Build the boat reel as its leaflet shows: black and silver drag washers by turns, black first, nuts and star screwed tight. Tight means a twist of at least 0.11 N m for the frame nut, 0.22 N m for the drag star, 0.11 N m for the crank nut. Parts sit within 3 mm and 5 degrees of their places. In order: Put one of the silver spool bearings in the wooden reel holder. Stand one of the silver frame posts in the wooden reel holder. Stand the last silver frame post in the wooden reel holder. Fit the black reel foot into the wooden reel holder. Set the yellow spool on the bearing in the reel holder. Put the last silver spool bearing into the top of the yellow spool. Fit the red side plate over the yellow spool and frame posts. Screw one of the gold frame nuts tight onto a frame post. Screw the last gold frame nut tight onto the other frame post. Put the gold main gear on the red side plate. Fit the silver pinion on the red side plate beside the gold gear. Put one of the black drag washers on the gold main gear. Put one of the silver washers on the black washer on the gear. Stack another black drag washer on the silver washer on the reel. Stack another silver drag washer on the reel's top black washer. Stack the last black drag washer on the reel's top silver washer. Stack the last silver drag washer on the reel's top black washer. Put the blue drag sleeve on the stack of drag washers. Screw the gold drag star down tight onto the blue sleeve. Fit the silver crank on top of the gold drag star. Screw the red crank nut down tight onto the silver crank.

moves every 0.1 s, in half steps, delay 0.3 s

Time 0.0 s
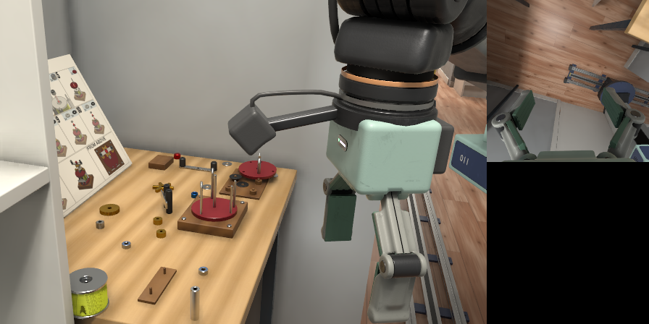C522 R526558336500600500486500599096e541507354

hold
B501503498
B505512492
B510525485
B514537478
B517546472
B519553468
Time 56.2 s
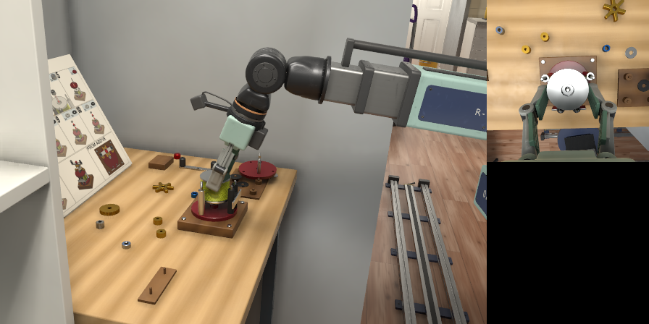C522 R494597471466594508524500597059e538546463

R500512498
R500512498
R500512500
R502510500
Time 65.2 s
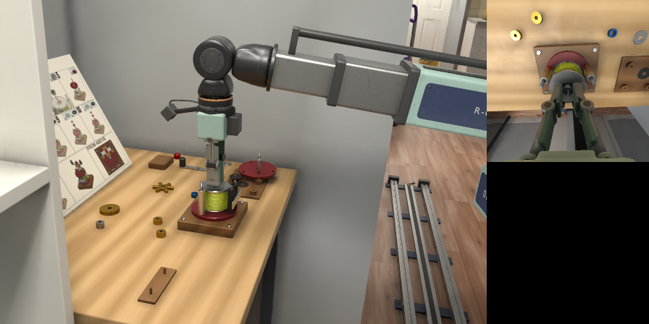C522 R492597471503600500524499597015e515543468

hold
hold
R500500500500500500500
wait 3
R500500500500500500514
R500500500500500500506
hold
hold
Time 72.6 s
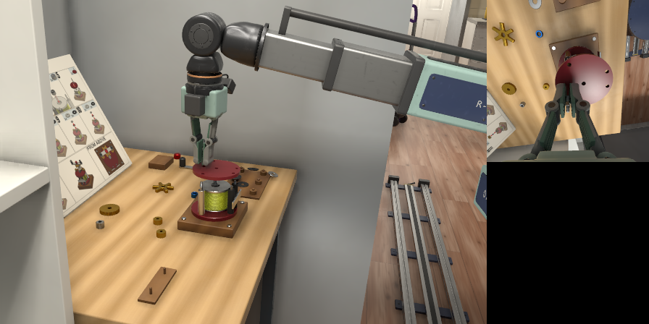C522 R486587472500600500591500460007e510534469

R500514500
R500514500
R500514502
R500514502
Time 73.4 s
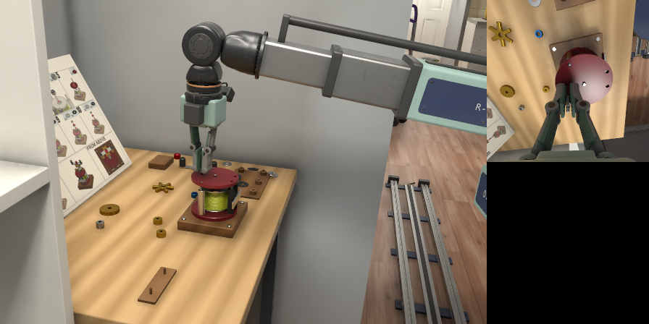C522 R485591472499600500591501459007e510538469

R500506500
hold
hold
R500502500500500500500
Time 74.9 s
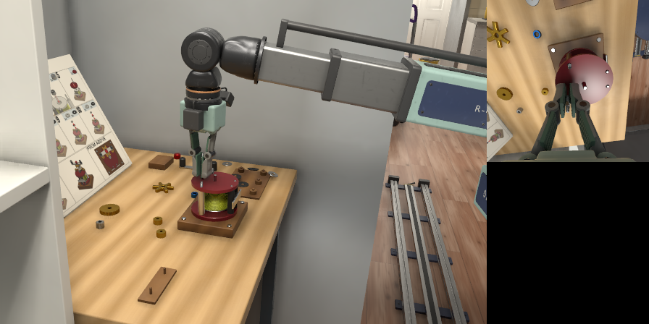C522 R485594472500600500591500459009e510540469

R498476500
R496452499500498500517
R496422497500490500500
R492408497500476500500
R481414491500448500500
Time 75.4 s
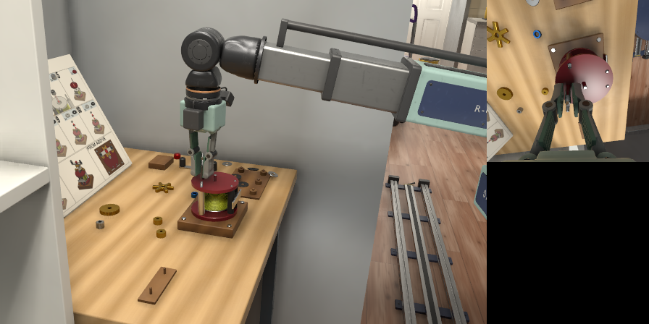C522 R485593472500600500591500459013e510539469

R466440486500420500500
R454490482500400498500
R448538483500392498500
R448572483500390498500
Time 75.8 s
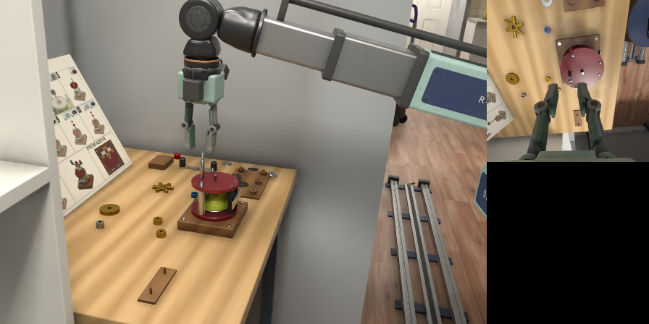C522 R483577471499600500598501479030e507524468

R452588484498390500500
R454598484498388500500
R456604486500390500500
R460604487500400500500
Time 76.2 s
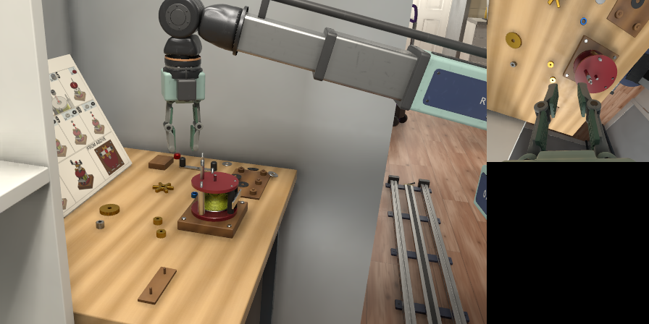C522 R476581469501600500594499535030e500529466

R468596488500414500500
R477576490500438500500
R487556492500460502500
R495530495
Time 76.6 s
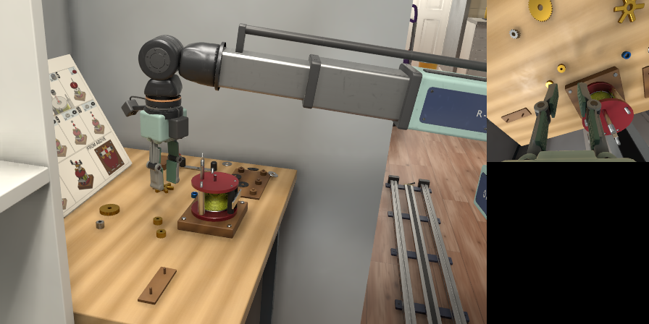C522 R468599467501600500552499585030e492544464

hold
R500502500500498500500
R500500500
hold
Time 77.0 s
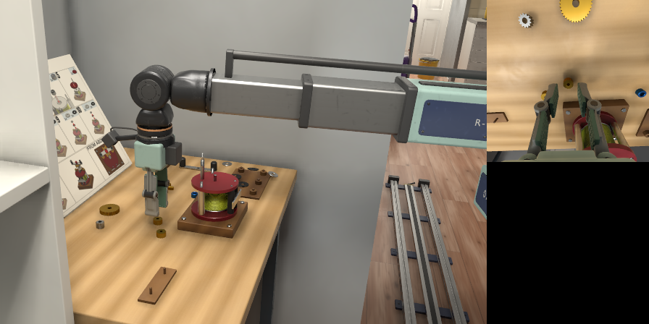C522 R465610465500600500525500597030e489554463

R500496500500498500500
R500474500500484500500
R500450502500464500500
R500440502500434500500
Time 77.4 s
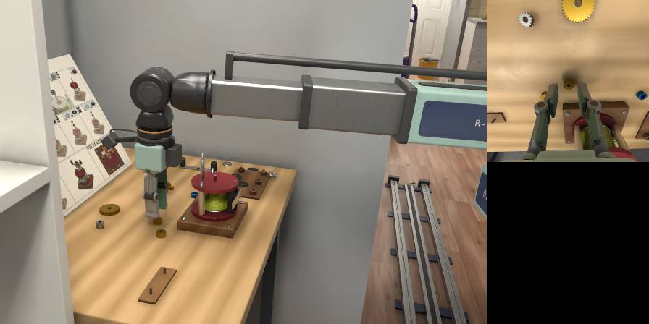C522 R465611465500600500524500597030e489554463

R500450502500408500500
R500494500500392500500
R502538500500388500500
R502566500500402500500
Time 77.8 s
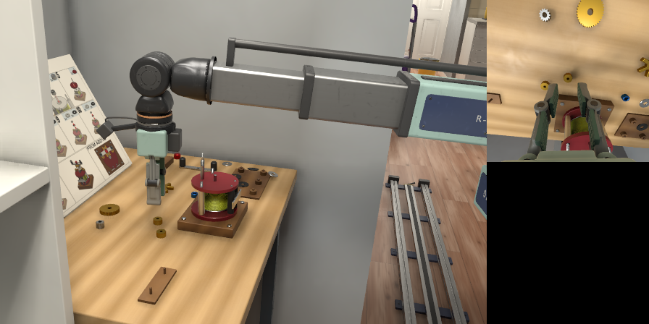C522 R465603466500600500497500600030e489548463

R502572500500424500500
R502560500500456500500
R502546500500480500500
R500526500
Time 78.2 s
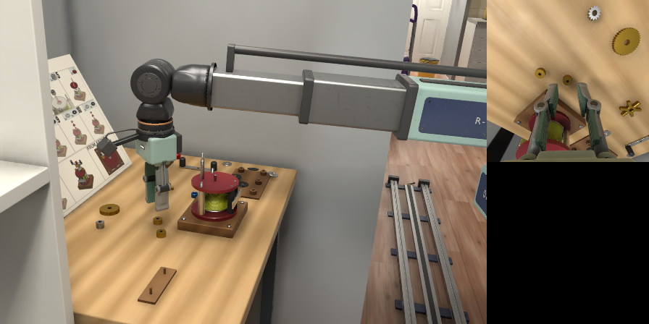C522 R465609466500600500438500579030e489551464

R500512500500498500481
hold
hold
hold
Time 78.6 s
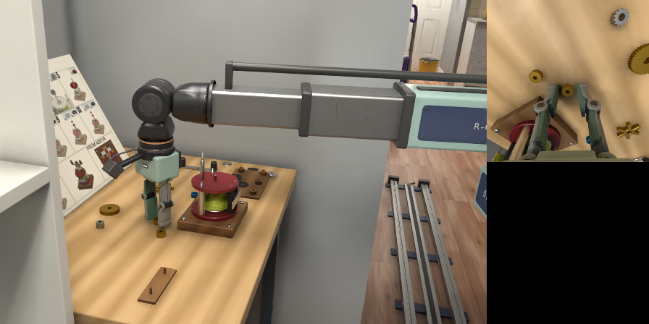C522 R465616466500600500428500569030e490559464

hold
R500498500500500500493
R500494500500500500504
R502472500
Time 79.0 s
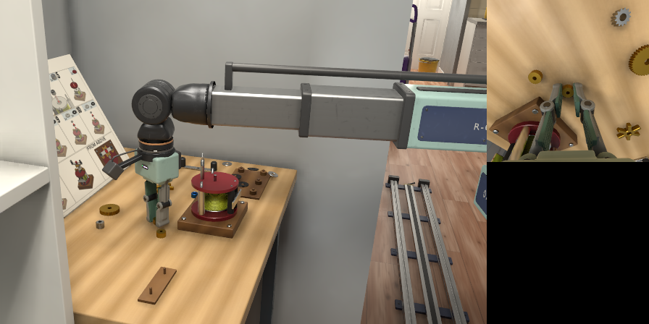C522 R465616466500600500428500569017e489559464

R504446501500498500500
R506412501500488500500
R508388503500478500500
R512376510500466500500
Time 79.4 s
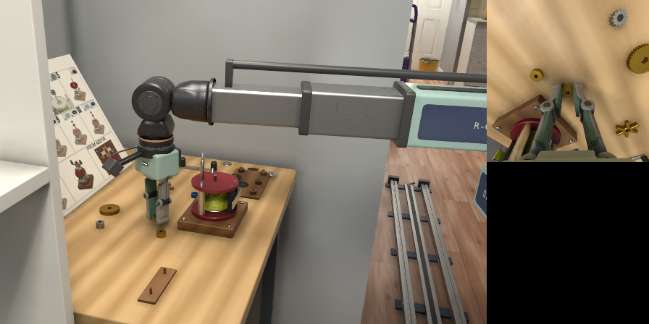C522 R465614466500600500428500569017e490558464

R521374518500456500500
R538378529500444500500
R556392538500436498500
R581432550500426498500
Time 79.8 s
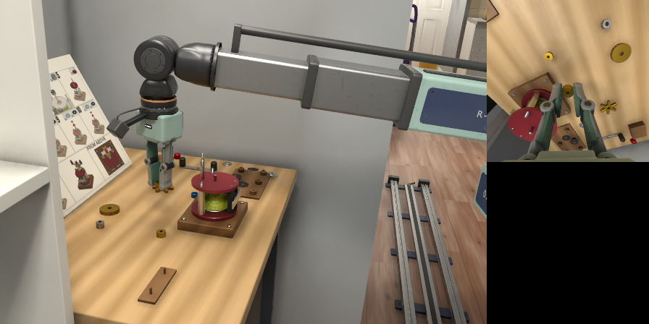C522 R466594467500600500418500558017e491542464

R595480559500422500500
R590534556500428500500
R573568547500440500500
R546572528502460498500
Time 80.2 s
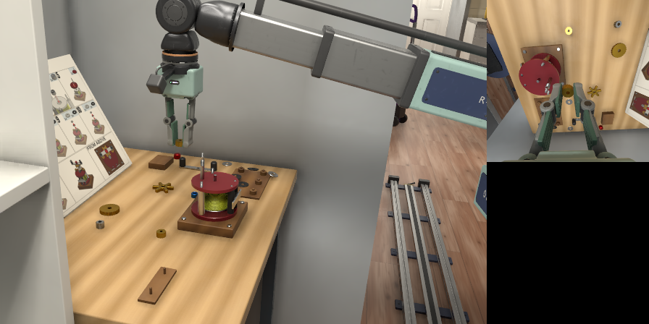C522 R477578474500600500402500521017e499526469

R526558513502478500500
R511532504
R504516501500496500500
hold
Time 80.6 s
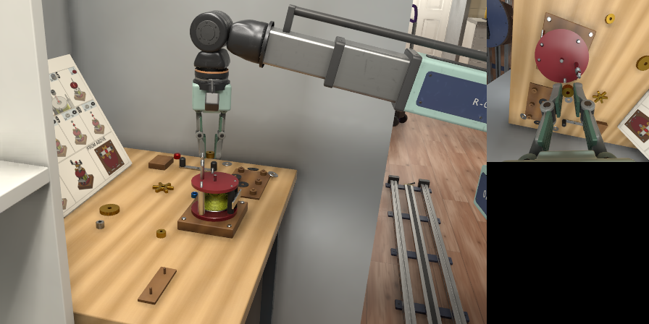C522 R489588481500600500401500488017e513534476

hold
hold
hold
R498502498504500501500
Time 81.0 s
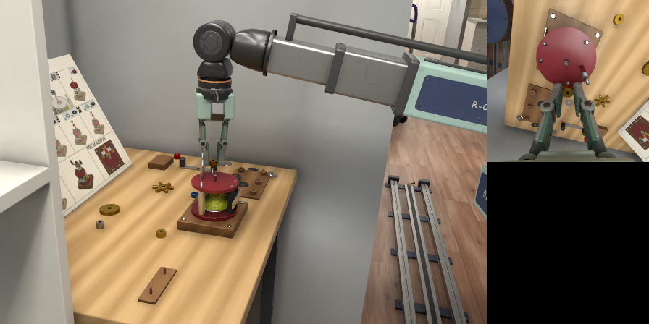C522 R490591481500600500401500485017e514537477

R498502498508500501500
hold
R500502500
R500506500
R500510500
R500512500
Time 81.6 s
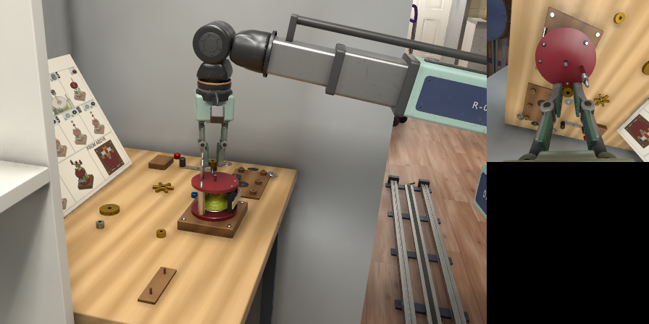C522 R490591481499600504401500485017e514538475

R500512500
R500514500
R500514500
R500510500
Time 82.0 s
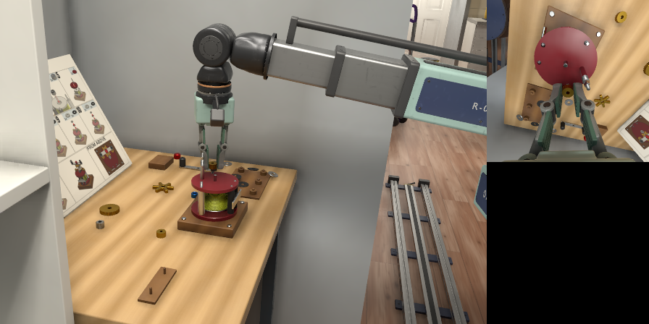C522 R490593481499600504401500485017e514539475

hold
hold
R498504500500548500500
R498504500500598500500
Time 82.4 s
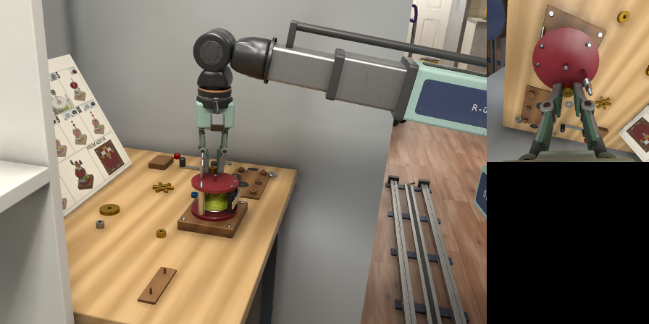C522 R490594481499600504401500485017e515540475

R498504500500632500500
R498504502500640500500
R498504502500642500500
R498502502500644500500
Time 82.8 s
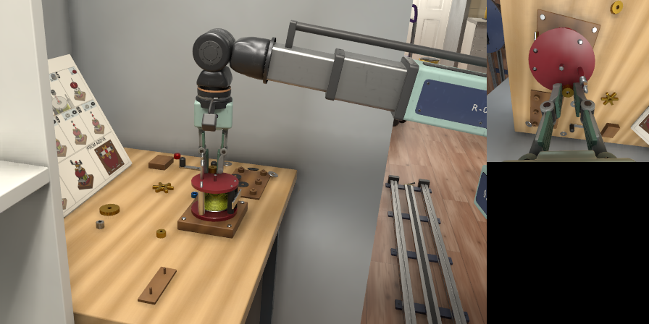C522 R490594481500600504400500509017e514540475

R498502502500644500500
R498502502500644500500
R500504502500642500500
R500504502500642500500
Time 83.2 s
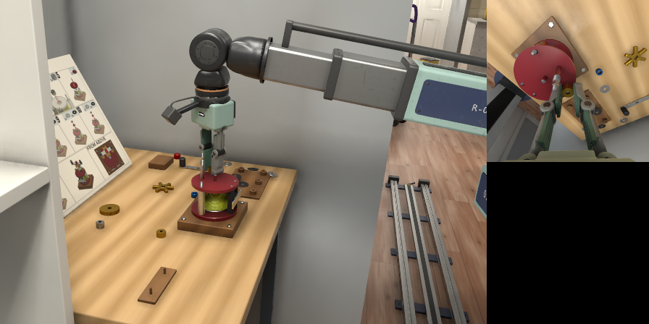C522 R490594481503600502442500581017e513540475

R500504502500644500500
R500504502500644500500
R500504502500644500500
R500504502500644500500
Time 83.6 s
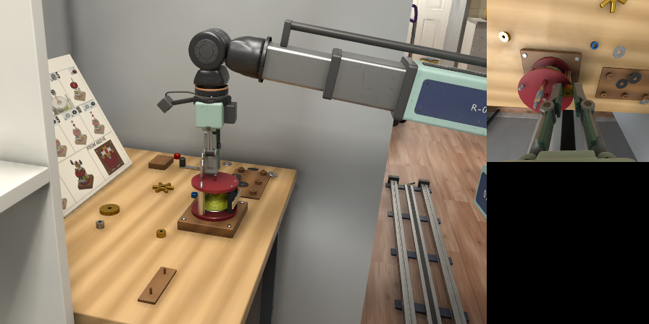C522 R490594481504600499524500597017e512540477

R500504502500644500500
R500504502500644500500
R502502502500642500500
R502502500500642500500
